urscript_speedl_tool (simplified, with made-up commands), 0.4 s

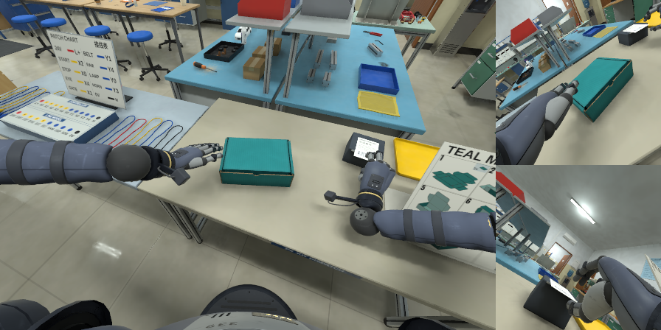R 402 485 404, 41 49 77, 22 -87 43, 35, tips 15 22 124, 23 72 125, 6 72 125, -10 40 66, -21 39 60. L -131 450 328, 20 98 5, -43 13 -89, 30, tips 55 -104 74, 27 -143 97, 4 -153 102, -17 -145 97, -40 -123 85. Base. Head 2 50. Camera 585, 0 77 64, 100 0 0

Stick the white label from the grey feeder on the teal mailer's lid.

right: speedl(in_tool([0.001, 0.010, 0.115, -0.03, -0.01, 0.02]), a=5)
right: rq_move(161)
right: set_thumb([0.000, 0.000, 0.000])
right: set_index([0.000, 0.000, 0.000])
right: set_middle([0.000, 0.000, 0.000])
right: set_ring([0.000, 0.000, 0.000])
right: set_little([0.000, 0.000, 0.000])
left: speedl(in_tool([0.000, 0.000, 0.000, 0.00, 0.00, 0.00]), a=5)
left: rq_move(176)
left: set_thumb([0.000, 0.000, 0.000])
left: set_index([0.000, 0.000, 0.000])
left: set_middle([0.000, 0.000, 0.000])
left: set_ring([0.000, 0.000, 0.000])
left: set_little([0.000, 0.000, 0.000])
set_base([0.000, 0.000, 0.000])
set_head([0.00, 0.00])
